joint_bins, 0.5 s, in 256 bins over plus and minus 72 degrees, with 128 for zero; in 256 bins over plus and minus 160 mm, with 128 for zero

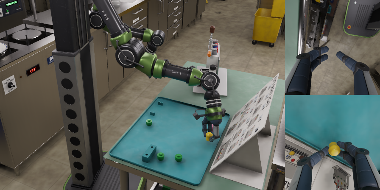R joints 4 21 62 -35 -66 -112, 612 -309 939, -2 3 -100, -47 88 4, 14, tips 0 -14 144, 12 19 146, -12 15 146. L joints 2 -27 109 0 -110 0, 250 227 910, 19 1 -98, -98 -4 -19, 20, tips 0 19 145, 12 -18 147, -12 -18 147. Torso joints 841. Base. Camera 594 -1400 1772, -21 83 -51, 97 24 0

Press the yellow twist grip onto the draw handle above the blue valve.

128 127 131 129 126 127 0 128 127 129 128 128 128 128 128 128 128 128 128 128 128 128 42 128 128 128 128 128 128 128 128 128 128 128 128 128
